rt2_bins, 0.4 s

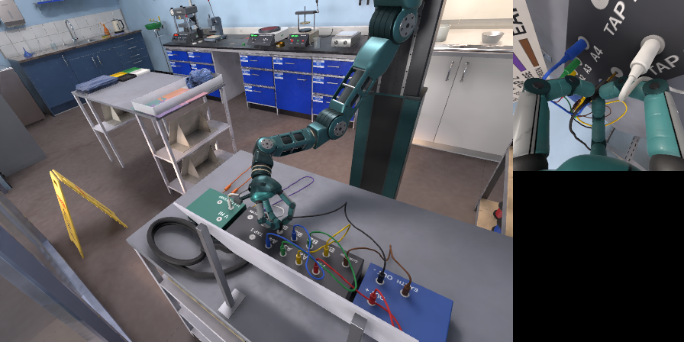R 640 -79 909, 28 60 -75, -95 7 -30, 10, tips 0 -14 137, 9 5 134, -12 7 137. Base. Camera 1043 224 1503, -59 -54 -60, -59 79 -12

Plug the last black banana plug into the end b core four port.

0 128 127 124 128 128 128 255 128 128 128 128 128 128 128 128 128 128 128 128
